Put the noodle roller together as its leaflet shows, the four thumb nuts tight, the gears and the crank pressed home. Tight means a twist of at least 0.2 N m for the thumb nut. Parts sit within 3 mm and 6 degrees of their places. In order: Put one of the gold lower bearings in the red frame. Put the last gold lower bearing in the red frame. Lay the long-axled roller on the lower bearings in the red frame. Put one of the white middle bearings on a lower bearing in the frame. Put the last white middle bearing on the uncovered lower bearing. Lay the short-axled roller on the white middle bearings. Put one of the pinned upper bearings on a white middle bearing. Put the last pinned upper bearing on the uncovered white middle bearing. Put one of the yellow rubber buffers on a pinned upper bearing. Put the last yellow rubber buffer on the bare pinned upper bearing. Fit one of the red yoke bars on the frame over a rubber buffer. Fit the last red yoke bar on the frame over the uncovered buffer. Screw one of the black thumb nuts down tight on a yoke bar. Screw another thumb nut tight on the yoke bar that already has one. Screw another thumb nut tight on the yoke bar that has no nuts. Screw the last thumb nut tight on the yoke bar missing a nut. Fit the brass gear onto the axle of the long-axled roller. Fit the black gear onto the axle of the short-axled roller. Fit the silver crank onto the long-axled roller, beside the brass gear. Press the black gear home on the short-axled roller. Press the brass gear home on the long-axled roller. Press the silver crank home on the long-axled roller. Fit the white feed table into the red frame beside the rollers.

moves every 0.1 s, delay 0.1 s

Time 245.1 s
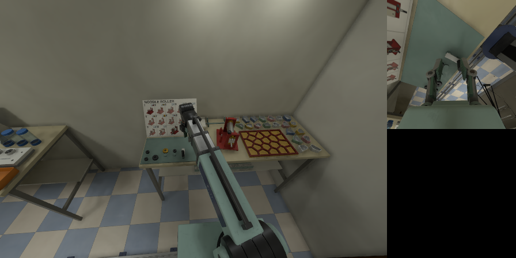C544 R487666395500600501566501425040e494613372

R447528494500474500500
R453534495500474500500
R462541496500477501500
R475538498500483501500
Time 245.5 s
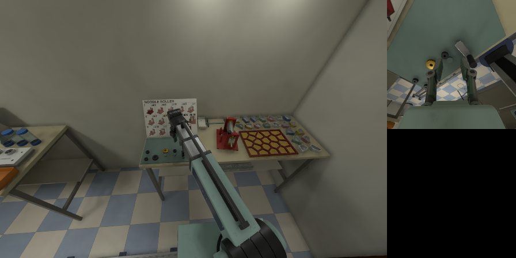C544 R473674393500600501583501444040e483619371

R487530498
R495520499
R499513499
R500509500
